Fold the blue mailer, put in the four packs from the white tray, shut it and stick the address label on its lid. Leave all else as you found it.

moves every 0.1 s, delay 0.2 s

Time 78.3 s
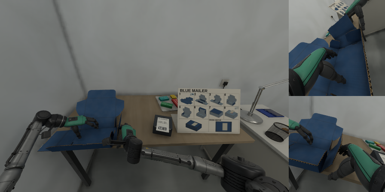C530 R465622338453584527503471596090t515494625i521599626m504598625r487599622l472599605e571591282 L414624349523597512418526449090t515505625i521401626m504399625r487398621l472399604e408595255

L487497504499487492500t500501500
L487497503499487492500
L487498503499486492500t500499500r500501500
L486497504499485491500t500499500m500501500
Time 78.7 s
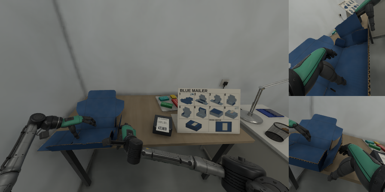C530 R466621338453584527503471596092t515493625i521601626m504600625r487601622l472600604e571591281 L409623350531594515431533435093t515507624i521400625m504399625r487398621l472399604e408597253

L484496505498484490500t500499500i500501500m500502500r500502500l500501501
L483496506498483489500t500497501i500503501
L484496506498482489500t500499500i500502500
L485497506499482489500t500496501i500502501m500501500r500501500
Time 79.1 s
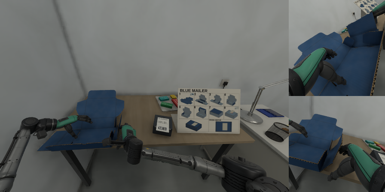C530 R466622338453584527503471596092t515493625i521601626m504600625r487601622l472600604e571591281 L404622352539590520451539422091t515506625i521400625m504400625r487400621l472400605e408598251

L486498507499482490500t500490501i500505501m500503500
L488501508499483490500t500482501i500509501m500505500
L489503510499483489500t500483501
L490506511499482489500t500509498i500495499m500498500
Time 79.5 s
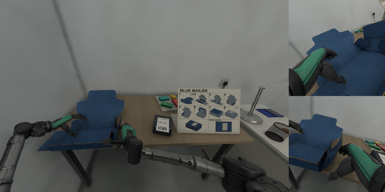C530 R466622338453584527503471596092t515493625i521601626m504600625r487601622l472600604e571591281 L398621355546584529478543412081t515499626i521405627m504403625r487401621l472401605e411601249

L491506511498482489500
L491505512498482490500
L492505512499483490500
L491506512499482490500
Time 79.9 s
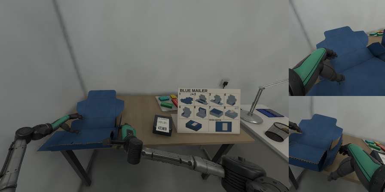C530 R466622338453584527503471596092t515493625i521601626m504600625r487601622l472600604e571591281 L394623359551577539507542409084t515501625i521403626m504402625r487401621l472401605e414603249

L492507511499483489500
L499510509499486492500
L509513507499491495500
L519514503499495498500
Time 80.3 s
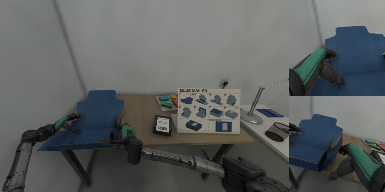C530 R466622338453584527503471596092t515493625i521601626m504600625r487601622l472600604e571591281 L391625365551570550534537414088t515505624i521402626m504402625r487401621l472401605e419605249

L525512500500498499500e509509489
L525508496e502509483
L522504493r500502501e498508481
L520502491t499501500r500503501e501508482
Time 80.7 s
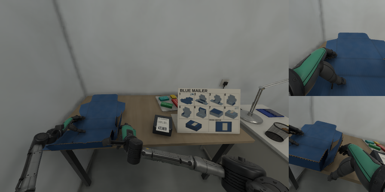C530 R466622338453584527503471596092t515493625i521600626m504600625r487601622l472600604e571591281 L398630366550569553541536416087t516504624i521402626m504402625r487399621l472401605e423608245

L520501490r500504501
L517502488t498502500r500505501e502506483
L513502486r501506501e496505480
L508503483e495504480
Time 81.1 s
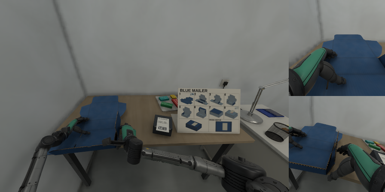C530 R466621338453584527503471596092t515493625i521601626m504600625r487601622l472600604e571591281 L406630362549569553541536416087t516504625i521402626m504402625r487398621l472401605e424611239

Rt501500500i501500500 L505505482r501506501
Ri501500499 L502508485t497504499r500499500
Rt502501500 L501512488t496506499
Rt503502500 L501511492t495507498r499497499
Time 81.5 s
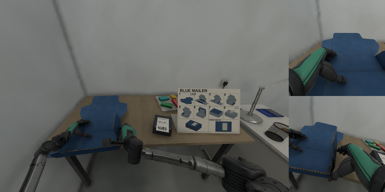C530 R466622338453584527503471596093t513492624i521600626m504600625r487601622l472600604e571591281 L408631356550568553541536416085t517501625i521402626m504402625r488404622l472401605e423613231

Lt494510497
Lt493513497i500499500l500499499
Rt503502501 Lt494505499i500502500m500501500l500501500
Ri501500501 Lt495500500i500505500m500502500
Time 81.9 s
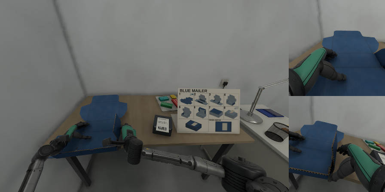C530 R466622338453584527503471596093t514493624i521600625m504600625r487601622l472600604e571591282 L408632354550568554541536416079t520496626i521402626m504402625r488401621l472401605e423613230

Rt504502501 L500500500500500500500t495501499i500504500l500500501
L499500501
hold
hold
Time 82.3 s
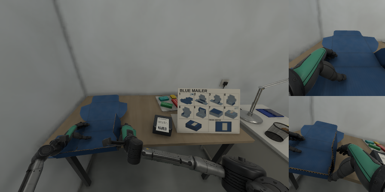C530 R466622338453584527503471596093t515493624i521601625m504600625r487601622l472600604e571591282 L408632354550568553541535416075t518494626i521406626m504403625r487400621l472401605e423613230

hold
L500500500500500500500
Rt501501500
Lt498502500
Rt500501500
L500500500
Ri499500500
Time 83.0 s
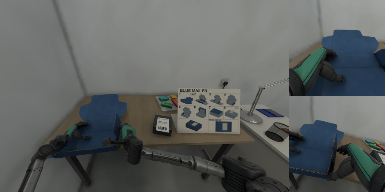C530 R466622338453584527503471596092t516494624i522600626m504600625r487601622l472600604e571591281 L408631354550568553542535416075t517495626i521406626m504404625r487401621l472401605e423613230

Rt500500501
hold
Rt499500501
R502499495t499498500i501502500m500502500r500502500l500502499 Lt498503500i500499500
R506498487i501503500 Lt498507500i500497500m500498500r500499501l500499500
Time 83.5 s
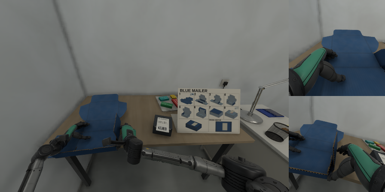C530 R466621338453584527503471596092t516493625i520601625m504600625r487601622l472600604e571591281 L408631354550568553541535416076t517495626i521406626m504404625r487401621l472401605e423613230

R509495474499498498500m500502500 Lt498511499i500494500m500496500r500498501l500498499
R511490461499494495500i501501500m500500499l500503498e517497496 Lt498512499i500494500m500495500
R508484453498491492500t500501500i501500500m500500499r500498500l500499501e515493500 Lt497512498m500497500r500498500
R504479452498489490500t500509502i500497501m500498500r500495500l500496502e508490505 Lt496511497
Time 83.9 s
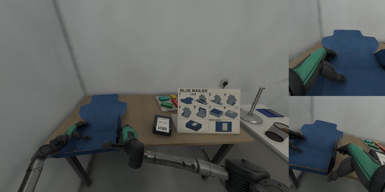C530 R468620331454585526502472596096t515492624i521602625m504602625r487603622l472602604e575591279 L408631354550568554542535416084t518499626i521400626m504401625r487399622l472400605e423613230

R492478461497487488500t501520503i499490503m500494501r500494500l500494503 Lt495510497
R479480474497485486500t501534501i499482503m500490501
R467485488497485486500t501530500i500484503 Lt494507498
R461489497497485486500t501528496i500485501m500491500r500498500l501498501
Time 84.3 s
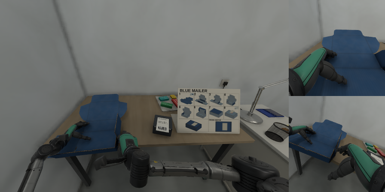C530 R468613314463591517483475595079t515504627i521597627m504598625r487598622l472598605e574587284 L408631354550568553542535416093t518507625i521399626m504399625r487398622l473401605e423613230

R460493509497485487500t499488498i501496497m500490500r500487500l501489503e457481521 Lt493506498
R462494520497486487500i501501497m500493500r500488500l501492503 Lt496497501m500501500
R467497534497487488500t499477500i500506497m500498500r500493500l500494502 Lt497491502i500501500m500502500
R471499545498488489500t500493499i500501499m500497499r500496500l500498501 Lt498486503i500504501m500504500
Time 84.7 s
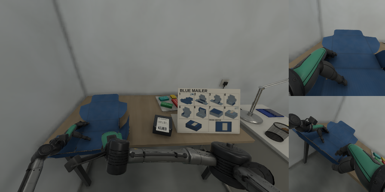C530 R454609313479597507460485590044t516524625i521580627m504586626r487590622l473591608e557580292 L408631354550568554542535416095t518509624i521399626m504399625r487398622l473400605e423613230

R476505551498489491500t500497500i500500499m500500499r500499500 Lt497488502i500502500m500502500
R478512551498490492500 Lt497493501
R482525545499492494500t500499500i500501500m500501500r500501500e469486500 Lt497499500
R488539536500494495500e475487500 Lt497503499i500495499m500499500
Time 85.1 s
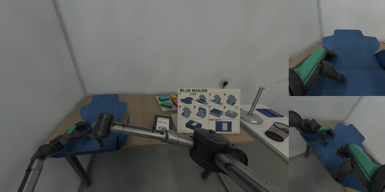C530 R443610330493600501444496583059t515510625i521584625m504584625r487584622l473587609e542572295 L408631354550568553542535416079t518497627i521406627m504402625r488398622l472400605e423613230

R495548526e483491499 Lt497505499i500494498m500498500
R500551517e488503496 Lt497506498i500494498
R502545509501500501500 Lt497507499i500495499
R502536503 Lm500499500
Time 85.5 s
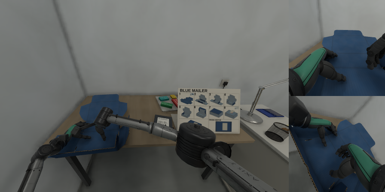C530 R439625343500600499438501578060t515509625i521585625m504584625r487585622l473587609e533569294 L408631354550568553542535416081t518498626i520403627m504401625r488398622l472400605e423613230

R501522500 Lt497507499m500499500
R501513499 Lt497508498i500497499m500497500r500498500l500497499
Lt498509498i500496499m500495500r500497500l499496498
Rm500500501 Lt498509498r500497500
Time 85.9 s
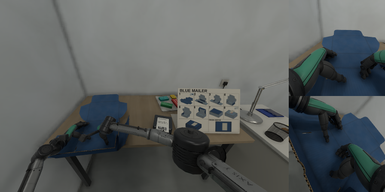C530 R439635345499600500437500578061t514508624i521585625m504584625r487585622l473587609e531572293 L408631354550568554541535416088t517502626i521399626m504400625r487398622l472400605e423613231

Rt502501500 Lt497509497l500498499
Lt496508497r500498500
L499498498499501501500t496508497
L497491493t495505498i500501500
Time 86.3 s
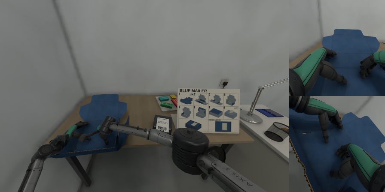C530 R438635345499600500438500578061t514508624i521584625m504584625r487585622l473587609e531572293 L408631354550568554542535416096t518507625i521396625m504395625r488395622l472396603e423613231

R506512501500501499500t503502501 L494484492t497498501r500504500l500502501
R512512502500502499500 L493482496t500495502r500501500l500501500
R519512504500503499500t503502501m500501501 L491485505t501495502r500504500l500502501
R525512505500504500500t501501501 L488490513500501500500t501491502i500498500m500501500r500503500l500502501
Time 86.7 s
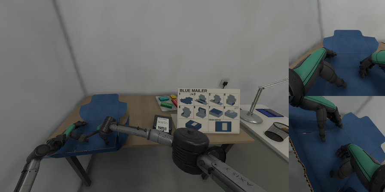C530 R439635345499600500438499578061t515509624i521585625m504585625r487585622l473587609e533572293 L407627352550569553541535416096t514511623i520400626m504395625r488396622l472398603e421613228

R529512507500505499500 L487495518t501498500m500502500r500502500l500498499
R530513508500505499500t493495501m500499501 L487496521t500496501r500502500l500501501
R528513507500505499500t490493500e521503502 L487497521t500487502i500506502m500505501l500502501
R525513506500504499500t488492500m499499500e519502502 L486497521t500501500i501502500m500505500r500502500l500500501
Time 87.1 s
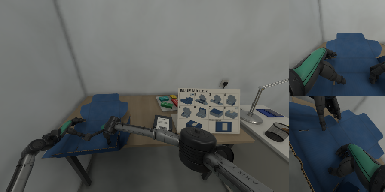C530 R446634346499600500442499581055t523515625i521585625m504586626r487585622l473587609e540573294 L403623356551569552540535415091t515504625i520399626m504396625r488398622l472398603e418610235

R520514505t487491500m499498500 L486497521500501500500t500503499m500500499r500502500l500501500
Rt489491499 L486497521t500497500i500502500m500501500l500501501
Rt488491499 L489498516t500503499i500499499m500501500
Lt500494501i500503500m500504500
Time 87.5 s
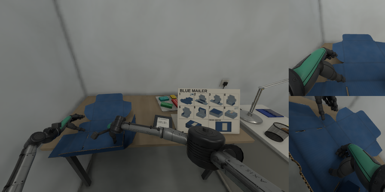C530 R453635348499600500445499583057t519513625i521585625m504585625r487585622l473587609e545573295 L397621364551569552539535415087t515503625i521402626m504399625r488401622l472400605e414606244

Rt491494499m499500501 Lt501486501i500507501m500506500
Rm499501501 Lt500501500i500501500m500501500
R506512500500501499500t496498500 Lt500508498i500496499m500499500
Rt499499500m499502501
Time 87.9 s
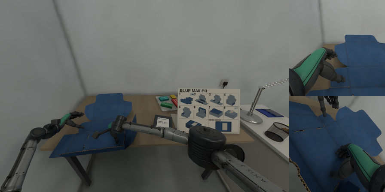C530 R453635348499600500445499583063t511506624i521585625m504583625r487585622l473587609e545573295 L395621367551569552539535415072t515493627i521407627m504404625r488401622l472401605e414604246

Rt503501501i500499500m500501501
R505512501t505507501i500496500m500499500
Rt506514500i500493500m500498500
Rt506518500i500491500m500496500 L500502503
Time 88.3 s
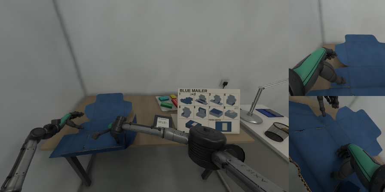C530 R453635348499600500445499583064t509505624i521585625m504584625r487585622l473587609e545573295 L395621367551569552539535415087t515504624i521402625m504402625r488401622l472401605e414605246

hold
Rm500498500
Rt504512500i499496500m500501500
Rt504509500i499498500m500502500
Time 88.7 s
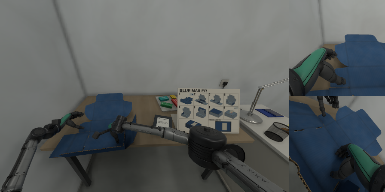C530 R454635348499600500445500583057t512509624i521582625m504580625r487585622l473587609e545573295 L395621367551569552539535415088t515504624i521402625m504402625r488401622l472401605e413604246

Rt503506500i499499500m500502500
R503513501t503504500i499500500m500502500 L499502501499500501500i500501500r500501500l500501500
R503515501t503503500i500501500 L500506500493501505500
R502516501t503502500 L500510500487503509500t500498500i500501500m500501500
Rm500502500 L499512499484504511500t500499500l500502501
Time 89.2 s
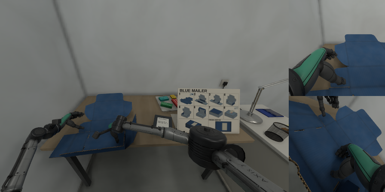C530 R453635348499600500445500583058t512509624i521582625m504582625r487585622l473587609e545573295 L395622367550571549538534414087t515504624i521402625m504402625r488402622l472402605e413604246

L499514499483504511500t500499500i500501500r500501500l500494497
R503516500t503502501 L500513499484503511500m500501500l500501501
L502513500484503510500l500501501
L505513500485502506500
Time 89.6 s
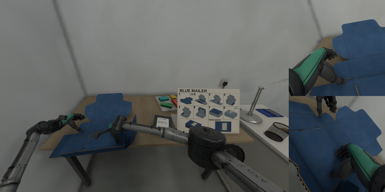C530 R453635348499600500445499583059t512508624i521581625m504583625r487585622l473587609e545573296 L395627365540587530529519406085t515503624i521404625m504403625r488403622l472399604e409600250

Ri500503501 L509511501486501502500
L512509500489500499500
Ri500503500 L512507498492500499500
L512505494497501499500
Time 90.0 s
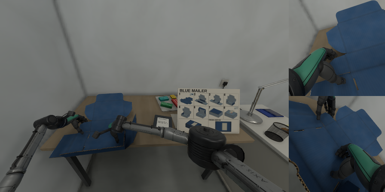C530 R453635348499600500445500583059t512508624i521581625m504584625r487585622l473587609e545573295 L398631364536593512527502404085t515503624i521404625m504404625r488403622l472403606e408597255

L511503492503501498500
L510501491510500495500
L509500491515499493500
Rm500500501 L509501491517498493500i500503501
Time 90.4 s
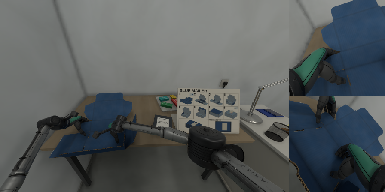C530 R453635348499600500445500583059t511508624i521581625m504584625r487585622l473587609e545573295 L402631361538591515527505404086t515503624i521401625m504404625r488403622l472402606e410600250

L509502492516498493500
L508504495510499495500i500504501l502503501
hold
Li500504501l504506503
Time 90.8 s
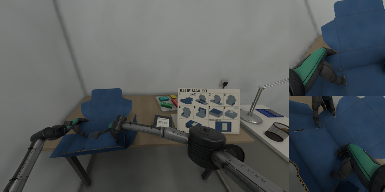C530 R454635348500600500445500584060t511508624i521581625m504584625r487585622l473587609e545573296 L404630359544583535531523408085t515503624i521402625m504404625r488403622l470398604e413607240

Ll505507503
hold
L505505499500500498500l506507503
L502503497502499499500i500504500l505506503
L502504494505499498500l505507503
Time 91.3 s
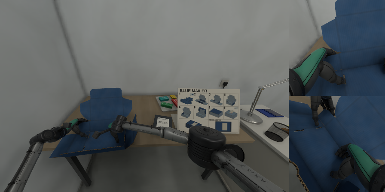C530 R453635348500600500445500584060t511508624i521581625m504584625r487585622l473587609e545573296 L404629358544582537531524408085t515503624i521403625m504404625r488403622l471399604e413607239

L505506491510500496500i500503500l504508503
L506505489512500494500
L508506488511500493500i500502501l501502501
L509507490509500493500l500499500
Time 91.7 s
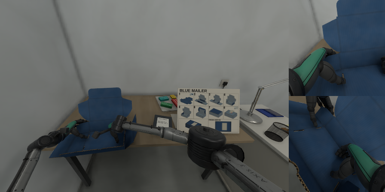C530 R453635348500600500445500583060t512508624i521582625m504584625r487585622l473587609e545573296 L405629355546575547534534412084t515503624i521404625m504404625r488403622l475407607e415610232

L509508491507499493500
L507510493504499495500l499499500
L504513497501500497500l499499500
L502513500l498498499
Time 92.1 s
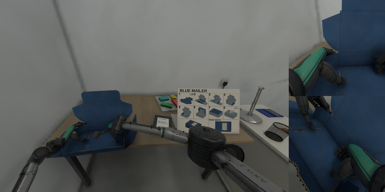C530 R453635348500600500445500583060t512508624i521582625m504584625r487585622l473587609e545573296 L408630351552566555538540417084t516502625i521403625m504404625r488403622l475406607e420613226

Li500503501
Lt496504499l499497499
Lt495505499
Lt494506499i499504500
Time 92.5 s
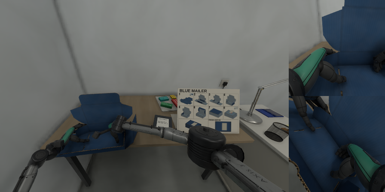C530 R453635349500600500445500584060t512509624i521583625m504584625r487585622l473587609e545573296 L408631351553565555538540416081t519499625i522403626m504404625r488403622l473406608e419613226

L502509503t493507499
L502507503t492507499
L501505504t492508498
L500505506t491508498
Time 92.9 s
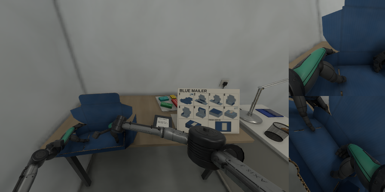C530 R453635349500600500445500583060t512509624i521583625m504584625r487585622l473587609e545573296 L408631351553565554538539416081t518500625i521405625m504404625r488403622l473403606e419613227

L499506508i499501501
L499508507t491506498
L500512506i500500501
Rt503500500i500502500m500501500r500501500l500501500 L500515504t490501499l499500500
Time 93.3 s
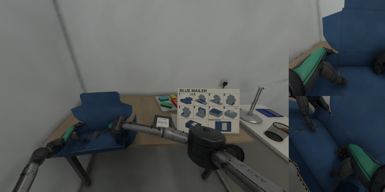C530 R453635348500600500445500583060t512509624i521583625m504584625r487585622l473587609e545573296 L408631353553565554538539416087t517506624i520405626m504404625r488403622l473403606e419612228

R503513500t503499500i500503500m500502500r500502500l500502500 L501517503t489500499i501500500
R502500497t503497500i500504500m500502500r500503500l500502500 L502517502t494493501i500499500m500501500r500505500l500504502
R502484492500502501500t504496501m500502501 Lt495488502i500502500m500503500
R503465486502507503500t503494501i500504501m500503501r500503500l500502499 Lt494483502i499505500m500504500
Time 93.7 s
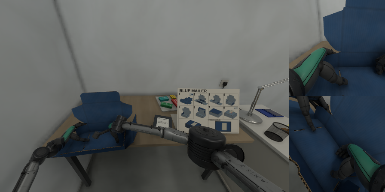C530 R454635348500600500445500584062t513509624i521586625m504587625r487587622l472589609e545573296 L407631353554565554538538416088t522507624i521404626m504404625r488404622l472405607e418612229

R505455481504512505500t501498500i500502500m500502500e520489505 L504513502t492486502i499505501
R508455476505515506500t500496500i500504500m500504500r500505500l500505498 Lt490492501m500501500r500502500
R511460474506517507500t499496500i500504500m500504500r500505500l499506498 Lt490500500i500501500m500499500
R517472472506519507500i500505500m500504500l499507498 Lt490503500i500500499
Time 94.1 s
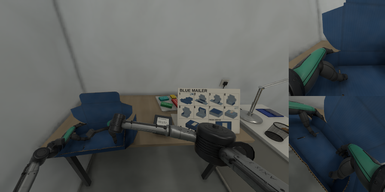C530 R456619340494600505457493590070t516504625i521589625m504590625r487590622l473589609e553570297 L407633353553565554538538416073t525494626i521405626m504407625r488408622l472407608e419612228

R523483472506519507500 Lt490505499
R528491472505519507500t500497500i500503500m500503500r500503500l500504498e520508495 Lt490506499i500498500m500499500
R531493472505519507500t500496500i500503500m500504500r500504500l500504498e520508494
R533495472506519507500e517510493 Lt490507499m500499500
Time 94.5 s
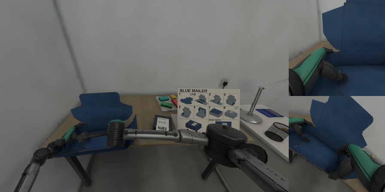C530 R464609329486598517482481597079t515500625i521594625m504594625r487594622l473594607e561572296 L407633353553565554538539416074t525494625i521404625m504406625r488409622l472407608e419612228

R533497474506519506500e515512492
R534503479506519507500e515513491 Lm500499500
R535507485505518507500
R536512490506518507500 Lt490507500
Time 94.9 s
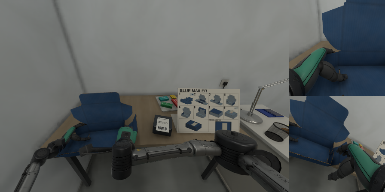C530 R477608319482594529510472596086t515496625i521597625m504597625r487598622l473594607e567576293 L407633353553565554538539416076t525495625i521403625m504405625r488409622l472407608e419612229

R533516495506517506500
R525525503508513505500
R516529510509508504500e510508491
R507521509
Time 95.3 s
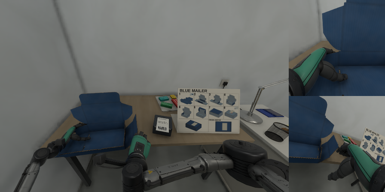C530 R490613317481589542533466588086t515496625i521597625m504597625r487598622l473594607e574582288 L407633353553565554538539416076t526495626i521403625m504405625r488409622l472407608e419612229

R502509504
R500502501500500500500
hold
Lt491508499
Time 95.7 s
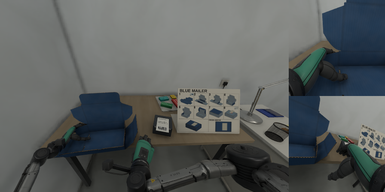C530 R492618319480586547536462585086t515496625i521597625m504597625r487598622l473595607e576583286 L407633353553565554538539416076t526495626i521403626m504405625r488409622l472407608e419612229

R498502506500500500500 L502509502i500499500m500499500r500498500
R496503513501501500500 L501508503t490511499i500497500m500496500r500494500l500496498
R494505519 L501507504t490513499m500494500r500490500l500493497
R494505521502501501500 L500507504i500498500m500494500r500490500l500492496
R495504516 Lt488513497i500498500
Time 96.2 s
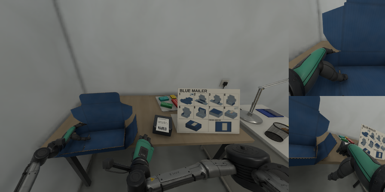C530 R491619322480585548537461584086t515496625i521597625m504597625r487598622l473595607e574583287 L407633354553565554538539416081t526497626i521400625m504403625r488405622l473406607e419612229

R497502508 Lt486514496i500498500
R499501502 Lt484514496
Lt482515495
Lt480516494i499501500
